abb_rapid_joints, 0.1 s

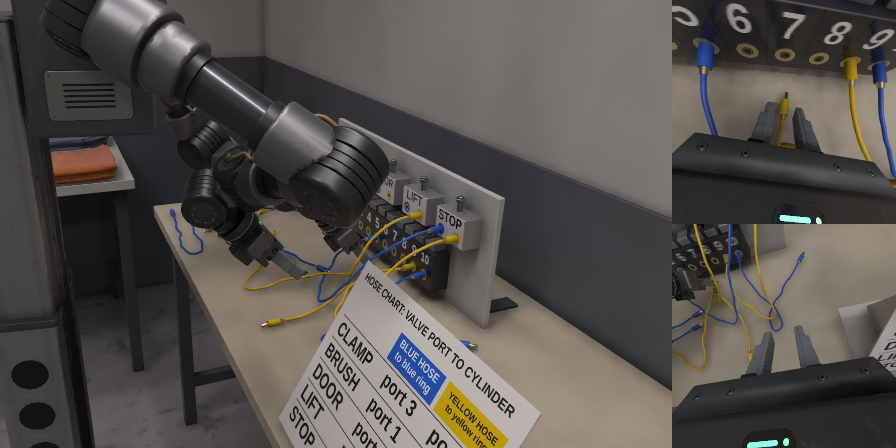R joints 61 30 -123 136 -39 -98 150, 348 -165 196, 69 13 -71, 18 -98 0, 30. L joints 23 15 -54 76 6 -55 51, 585 139 48, 62 0 -79, 1 -100 1, 27. Torso joints 942. Base. Camera 155 -1164 687, 24 90 -37, 97 -25 3
T_ROB_R: MoveAbsJ [60.6,29.8,-123.4,136.4,-39.2,-98.2,149.6], vmax, fine, tool0;
T_ROB_R: g_MoveTo 29.6;
T_ROB_L: MoveAbsJ [22.8,15.2,-54.1,76.3,6.4,-55.1,50.9], vmax, fine, tool0;
T_ROB_L: g_MoveTo 26.6;
Set_torso [941.8];
Set_base [0.0,0.0,0.0];

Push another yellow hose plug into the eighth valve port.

T_ROB_R: MoveAbsJ [60.2,29.7,-123.2,136.5,-38.6,-98.6,148.8], vmax, fine, tool0;
T_ROB_L: MoveAbsJ [23.6,13.5,-54.3,71.0,7.1,-51.9,51.1], vmax, fine, tool0;
T_ROB_L: g_MoveTo 36.6;
Set_base [0.1,0.0,0.0];
